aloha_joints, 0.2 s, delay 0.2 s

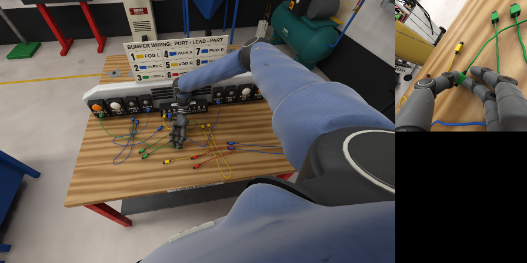R joints 76 36 -117 72 -63 48 122, 658 -224 895, -56 52 -64, 81 21 -54, 13, tips 0 -15 178, 15 29 178, -15 14 179. Torso joints 945. Base. Head -30 53. Camera 122 -46 1752, 52 -30 -80, -51 -86 0
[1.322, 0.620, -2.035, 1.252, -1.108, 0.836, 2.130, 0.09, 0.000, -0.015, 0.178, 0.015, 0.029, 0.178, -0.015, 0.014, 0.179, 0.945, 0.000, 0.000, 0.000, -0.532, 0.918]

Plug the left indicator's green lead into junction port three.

[1.311, 0.579, -2.068, 1.178, -1.143, 0.944, 2.075, 0.00, 0.000, -0.007, 0.172, 0.015, 0.028, 0.178, -0.015, 0.008, 0.176, 0.944, 0.000, 0.000, 0.000, -0.531, 0.918]
